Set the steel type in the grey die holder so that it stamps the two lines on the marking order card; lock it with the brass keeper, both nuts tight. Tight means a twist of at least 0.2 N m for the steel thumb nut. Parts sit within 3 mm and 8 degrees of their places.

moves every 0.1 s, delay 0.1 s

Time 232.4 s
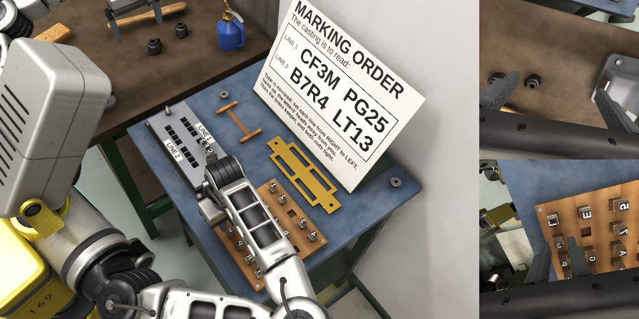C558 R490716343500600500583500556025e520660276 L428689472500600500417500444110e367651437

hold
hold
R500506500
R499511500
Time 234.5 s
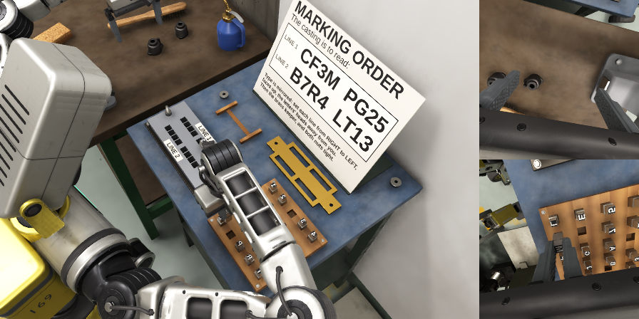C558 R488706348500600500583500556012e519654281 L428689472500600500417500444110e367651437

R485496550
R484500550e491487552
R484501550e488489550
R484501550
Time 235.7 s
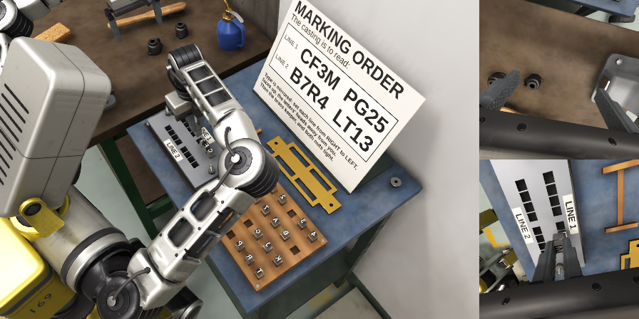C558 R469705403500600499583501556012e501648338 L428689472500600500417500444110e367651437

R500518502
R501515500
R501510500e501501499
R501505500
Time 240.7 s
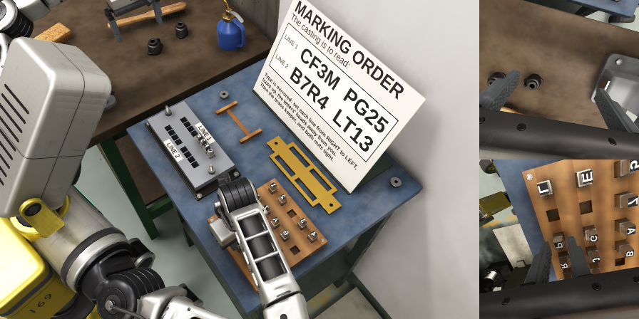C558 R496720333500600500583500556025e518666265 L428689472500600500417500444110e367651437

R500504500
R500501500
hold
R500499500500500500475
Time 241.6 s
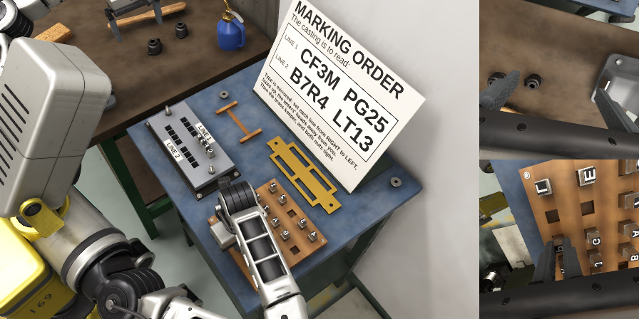C558 R496722333500600500583500556012e518667265 L428689472500600500417500444110e367651437

R500479501
R498470504
R496466509e500480511
R491470523e502471527
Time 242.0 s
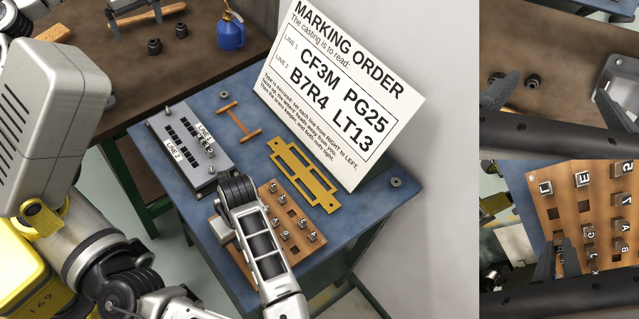C558 R496714334500600500583500556012e518664265 L428689472500600500417500444110e367651437

R486477537
R482488547
R481497551
R481501553
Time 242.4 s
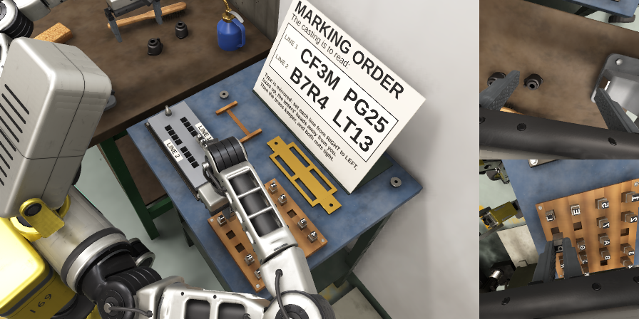C558 R490705348500600499583501556012e519652282 L428689472500600500417500444110e367651437

R481501554e492485558
R480500554e487487556
R480499554e484491554
R480500554e482496552
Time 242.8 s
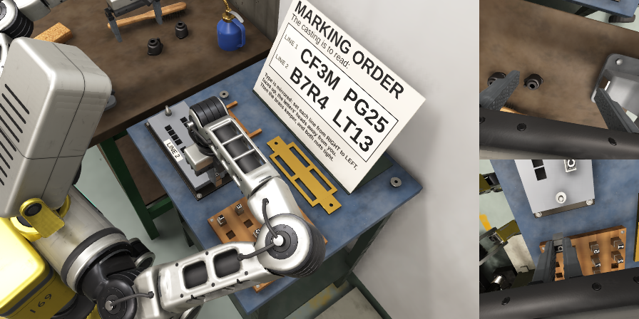C558 R482705370500600499583501556012e515645307 L428689472500600500417500444110e367651437

R481500553e479499550
R481501553e476502549
R482500553e473504546
R483500547
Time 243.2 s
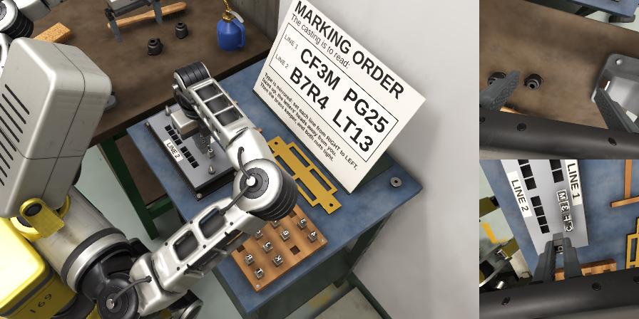C558 R473705393500600499583501556012e506644329 L428689472500600500417500444110e367651437

R486500539
R491505527
R495510517
R499516507
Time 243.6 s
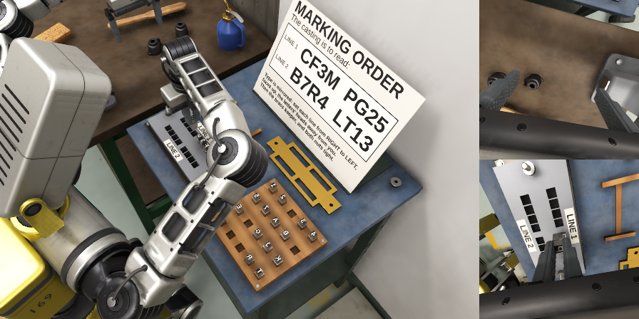C558 R467705408500600499583501556012e495647344 L428689472500600500417500444110e367651437

R500518502
R501515500
R501509500
R500505500
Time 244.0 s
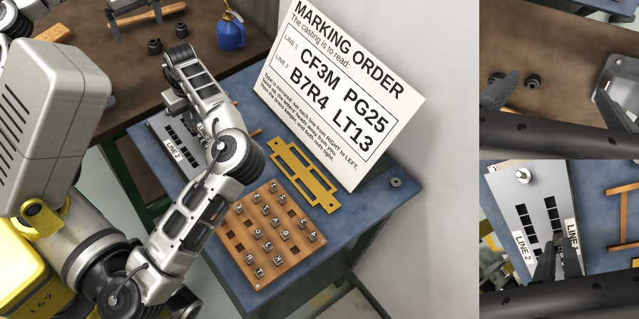C558 R466712411500600500583500556012e495651346 L428689472500600500417500444110e367651437

hold
hold
hold
R500501499
R500503499
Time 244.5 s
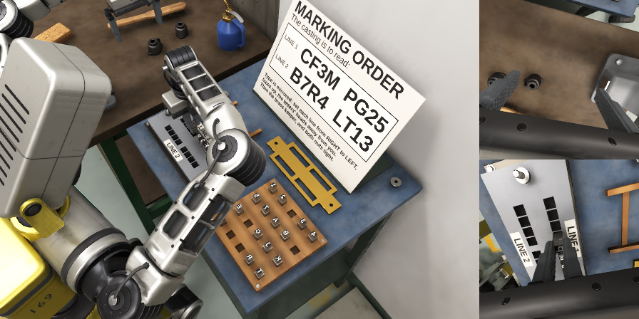C558 R466713411500600500583500556012e495651346 L428689472500600500417500444110e367651437

R501505499
R501505500
R500505500
R499506500
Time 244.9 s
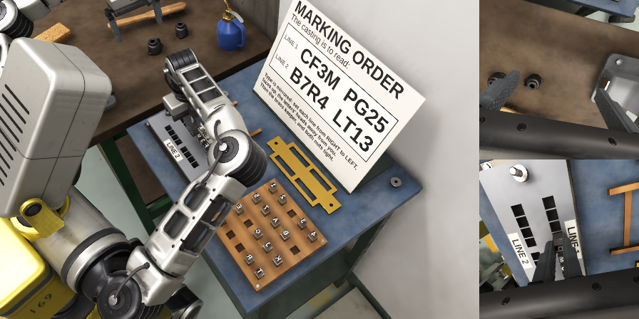C558 R466715411500600500583500556012e496652346 L428689472500600500417500444110e367651437

R500507500
R500506500
R500505500
R501505500
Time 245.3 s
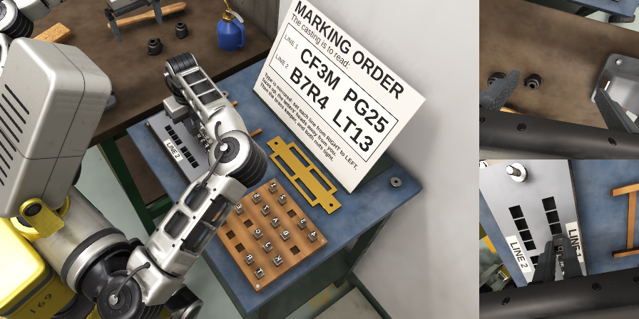C558 R466718411500600500583500556012e496653346 L428689472500600500417500444110e367651437

hold
hold
R501501500500500500514
R501501500500500500513
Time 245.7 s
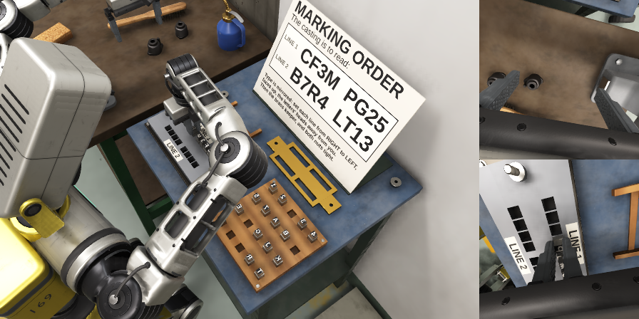C558 R466719411500600500583501556012e496654346 L428689472500600500417500444110e367651437

hold
hold
R499499500
R499491500
R500480499
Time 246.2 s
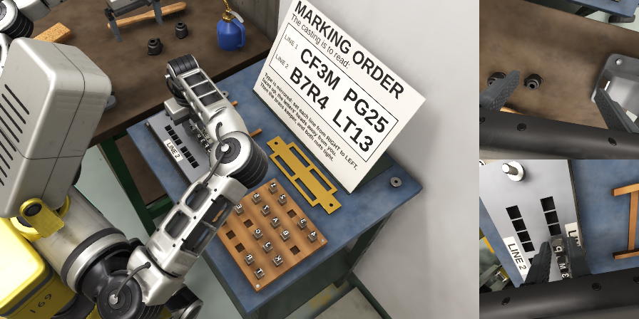C558 R466719411500600500583501556025e497654346 L428689472500600500417500444110e367651437

R506478490
R513484477
R520493464
R524498458e527491460
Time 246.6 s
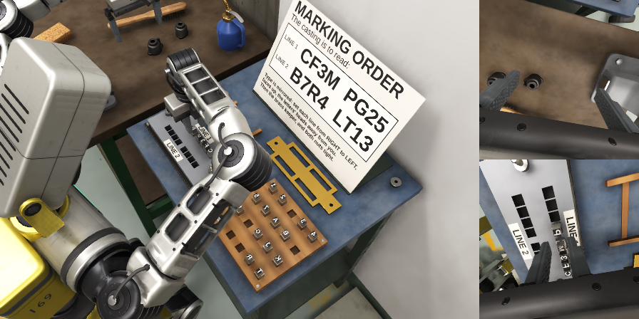C558 R468712406500600500583500556025e499650341 L428689472500600500417500444110e367651437

R526502455e526494457
R526503454e524498455
R526503454e522501453
R526502454
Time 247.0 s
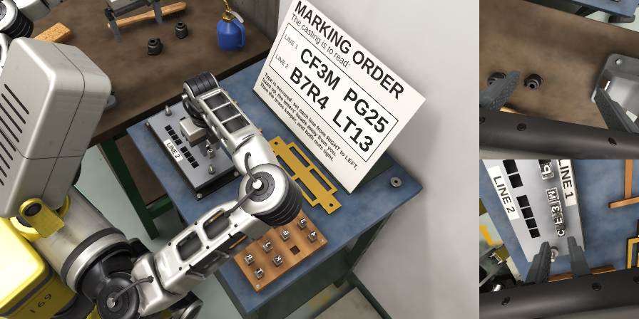C558 R479712388500600500583500556025e511647323 L428689472500600500417500444110e367651437

R526502454
R526502454
R526502454
R526501454
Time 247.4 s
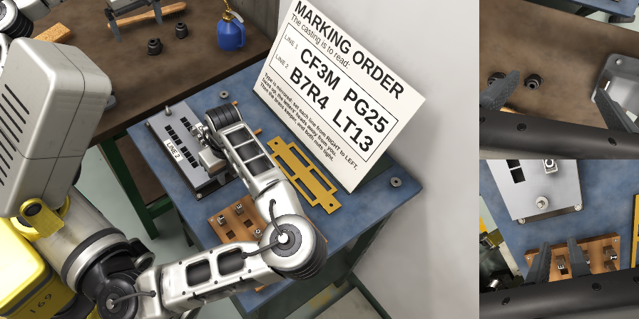C558 R490712368499600500583500556025e518650302 L428689472500600500417500444110e367651437

R526500455e502514447
R526501455e498516447
R522507461e497520455
R517516469e496519466
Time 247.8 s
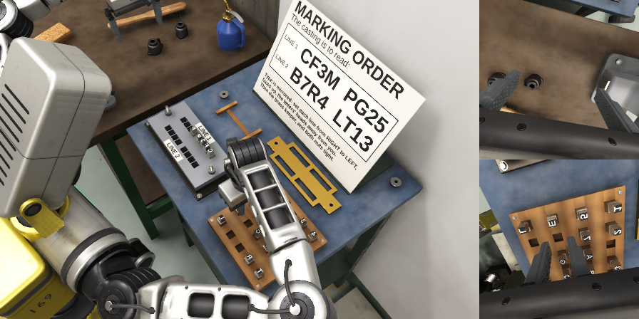C558 R500713352499600500583500556025e520657279 L428689472500600500417500444110e367651437

R510515481
R504507493
hold
hold
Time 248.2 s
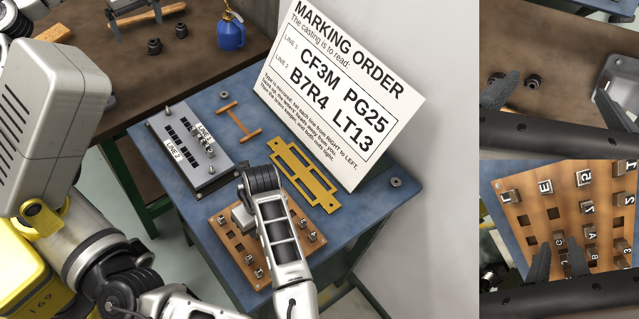C558 R506718340499600500583501556025e519662269 L428689472500600500417500444110e367651437

R501506500
R500512500
R500512500
R500508500
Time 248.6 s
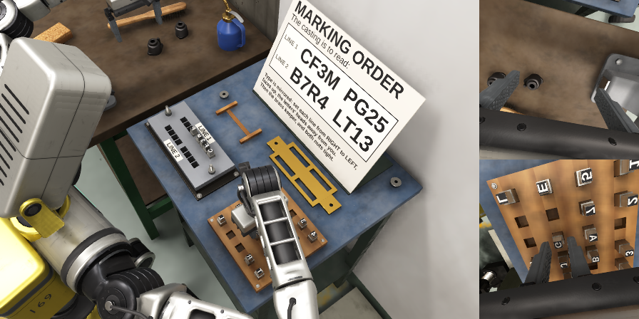C558 R506720340500600500583501556025e519663269 L428689472500600500417500444110e367651437

hold
hold
R500500500500500500475
hold
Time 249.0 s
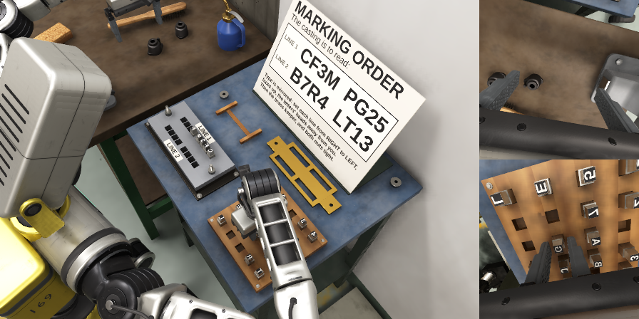C558 R506722340500600500583501556025e519664270 L428689472500600500417500444110e367651437

hold
hold
R500498500
R500490500
R499479501
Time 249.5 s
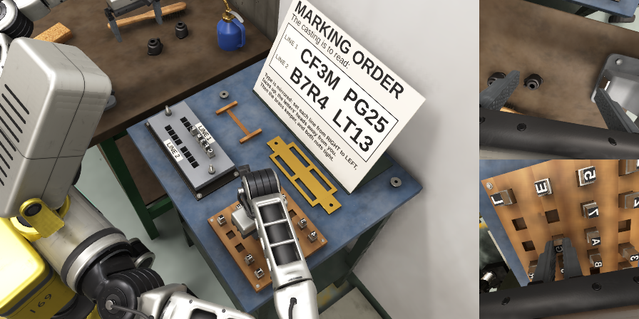C558 R506722340500600499583501556012e519664269 L428689472500600500417500444110e367651437

R498470504
R495466509
R488470521
R481477534e501472538
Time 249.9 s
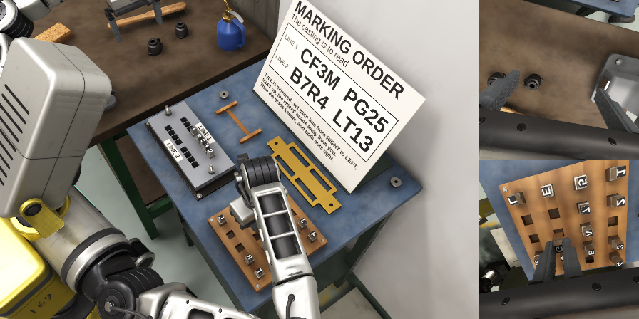C558 R505711342500600500583501556012e519660271 L428689472500600500417500444110e367651437

R477488542e499472547
R475496543
R475500543501500500500
R476500543
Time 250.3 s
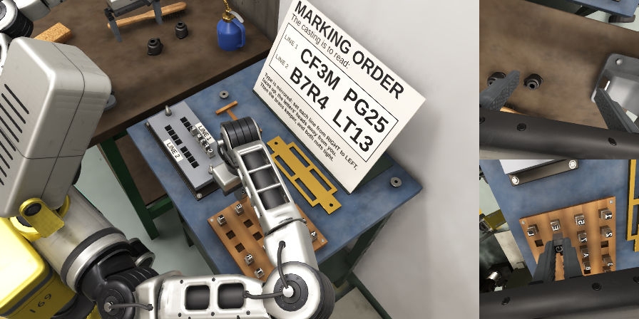C558 R497705356500600499583501556012e518649290 L428689472500600500417500444110e367651437

R476500543
R476500544e487491547
R476500544e483492547
R476500544
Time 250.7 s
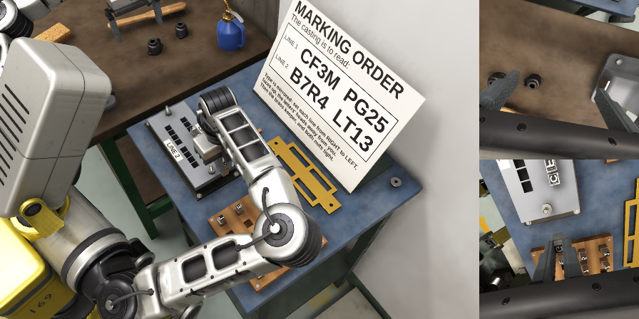C558 R486704376500600499583500556012e514645311 L428689472500600500417500444110e367651437

R475500543
R475501543
R475501542
R476500541
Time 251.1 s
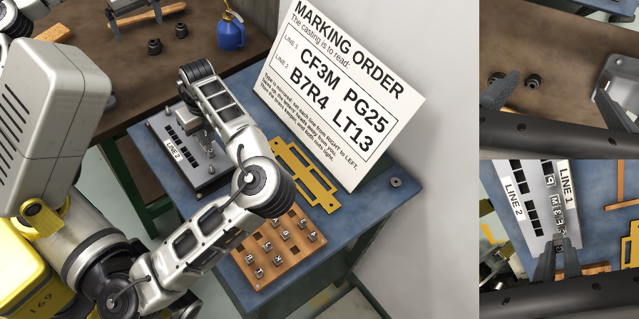C558 R475705395500600499583500556012e505644330 L428689472500600500417500444110e367651437

R478499539
R481500534
R487505524
R493510515
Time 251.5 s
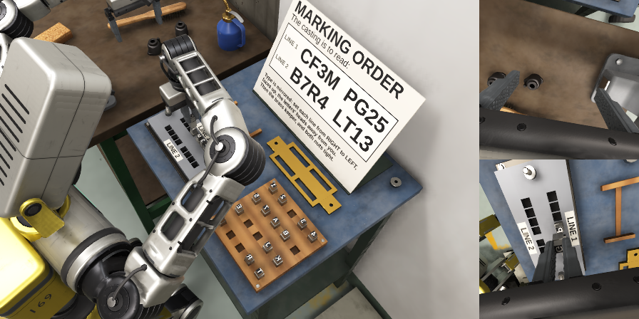C558 R465705411500600499583501556012e494647345 L428689472500600500417500444110e367651437

R498515507
R500517502e500504503
R500515500
R500510499
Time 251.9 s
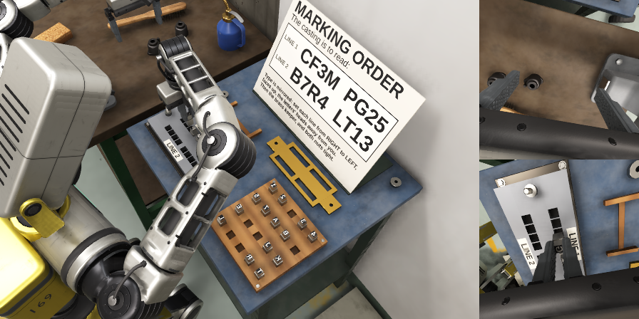C558 R463711415500600500583500556012e491650349 L428689472500600500417500444110e367651437

hold
hold
hold
R500500500
R500502500
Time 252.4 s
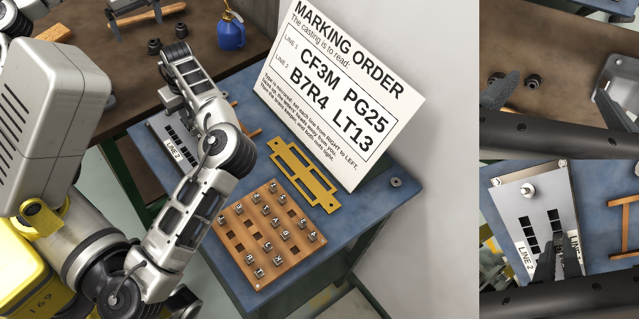C558 R463713415500600500583500556012e492651349 L428689472500600500417500444110e367651437

R501505499
R501506499
R500506500
R500506500
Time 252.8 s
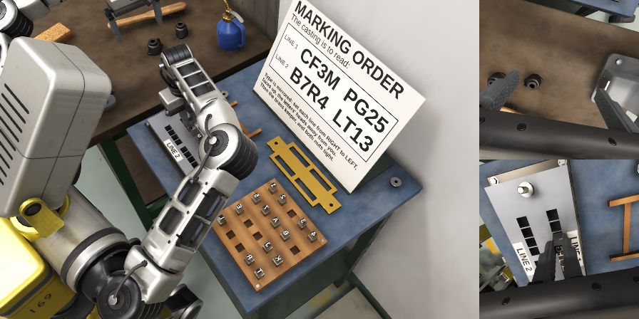C558 R463715415500600500583500556012e492651349 L428689472500600500417500444110e367651437

R500506500
R500505500
R500505500
R500506500
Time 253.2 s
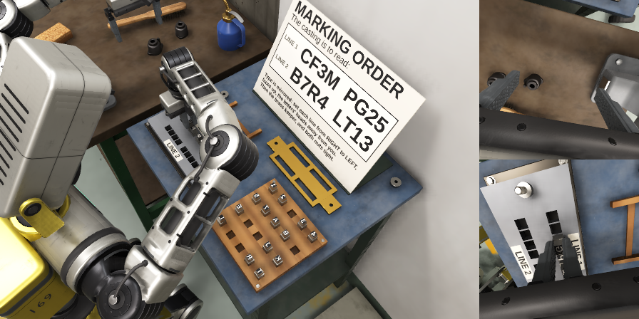C558 R463718415500600500583500556012e492653349 L428689472500600500417500444110e367651437

hold
R500502501
hold
hold
R501501501500500500514
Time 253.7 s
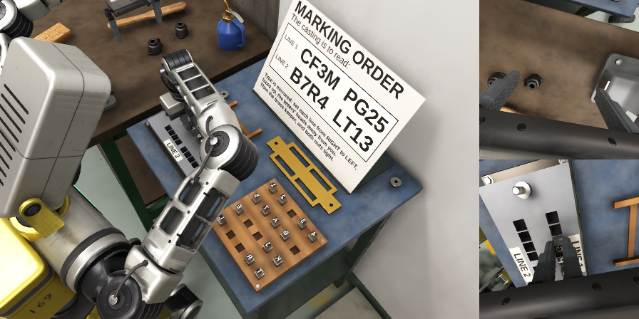C558 R463719415500600500583500556012e492653350 L428689472500600500417500444110e367651437

R501501501500500500513
R500500500
R499492499
R500480499
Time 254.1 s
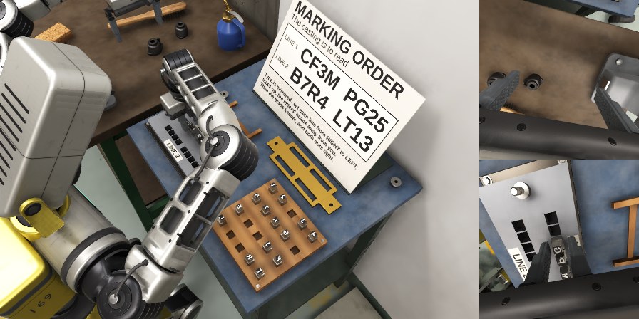C558 R463719415500600499583500556026e492653350 L428689472500600500417500444110e367651437

R509478492
R520484482
R530493473
R535498468
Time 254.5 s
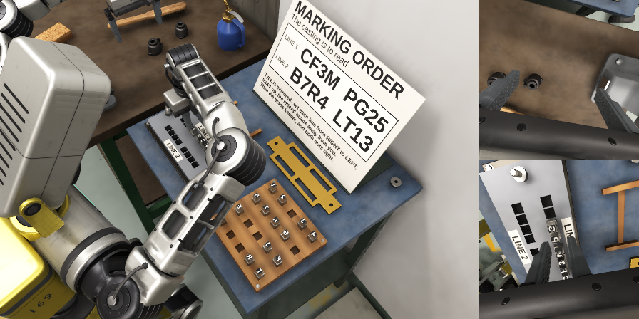C558 R469711410500600500583500556025e495650345 L428689472500600500417500444110e367651437

R537501466
R537502467e525498463
R537502467e522498462
R537501466
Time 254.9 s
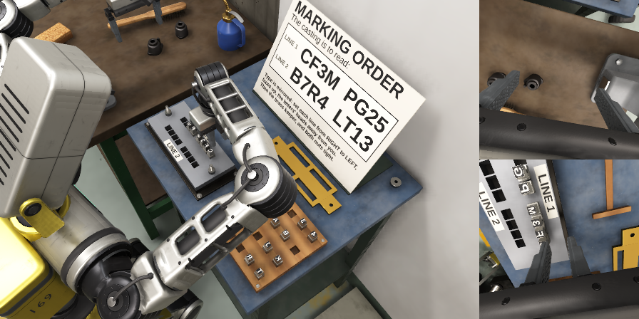C558 R484712396500600500583500556025e508648330 L428689472500600500417500444110e367651437

R538501465
R537501466
R537501466
R537502466
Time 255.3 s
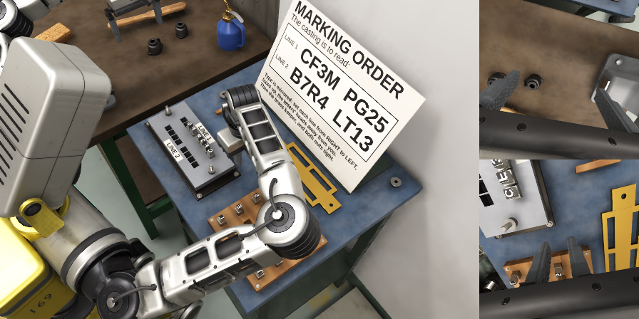C558 R498712383500600500583500556025e516650313 L428689472500600500417500444110e367651437

R537502467e508506463
R537502467e505506464
R532507471
R525516477
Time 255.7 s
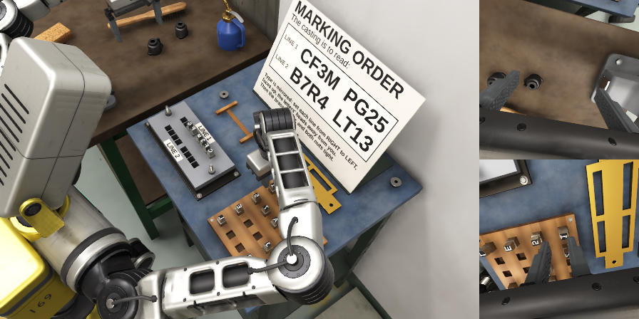C558 R516713367500600500583500556025e520653297 L428689472500600500417500444110e367651437

R515515486
R506507494
hold
hold
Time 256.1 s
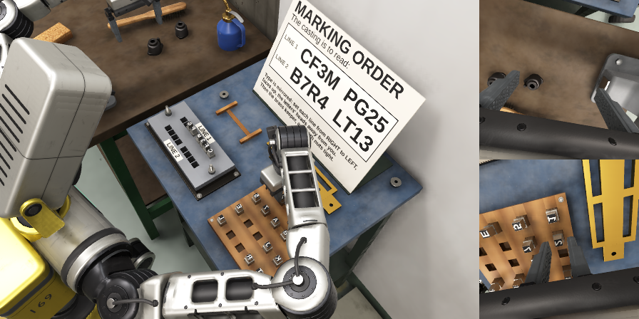C558 R521718362500600500583500556025e521657290 L428689472500600500417500444110e367651437

R500507500
R500512500
R500512500
R500508501
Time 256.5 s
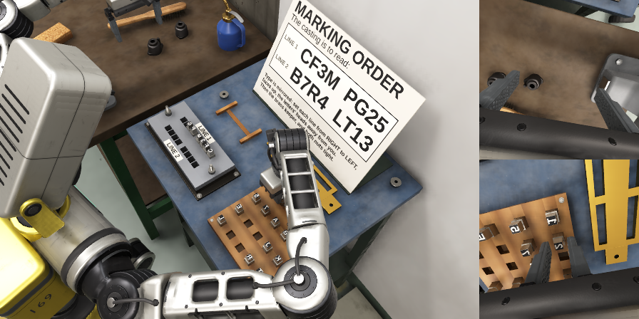C558 R521721362500600499583500556025e522658291 L428689472500600500417500444110e367651437

R500504500
hold
hold
R500500500500500500475
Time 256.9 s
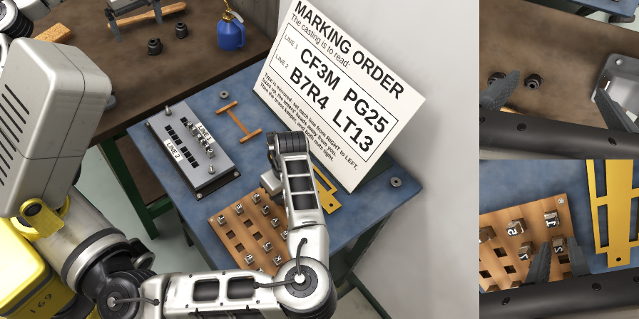C558 R521722362500600500583500556025e522659291 L428689472500600500417500444110e367651437

hold
hold
hold
R500498500
R500490500
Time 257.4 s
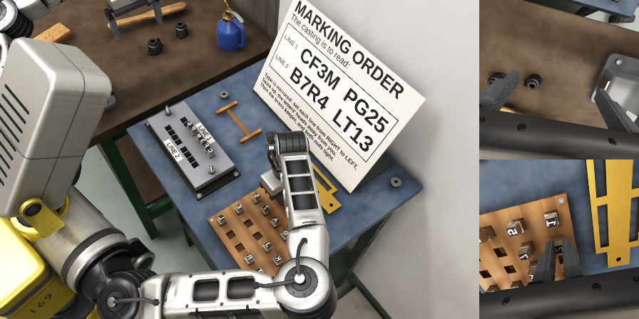C558 R521722362500600500583500556012e522659291 L428689472500600500417500444110e367651437

R499479500
R497470502
R493466507e495484505
R482469517e494481517
